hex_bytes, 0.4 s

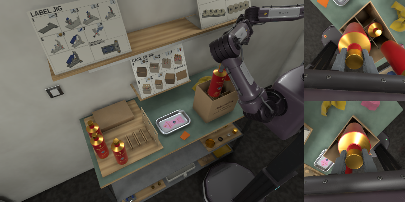R 502 725 1050, -1 100 0, 95 0 -31, 31. L 387 735 906, -1 100 0, 32 0 95, 32. Base. Camera 1214, -3 75 67, 100 4 0

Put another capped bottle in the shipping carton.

7F17FE92E800800800FFF7F17F4968800800800FFF800800800
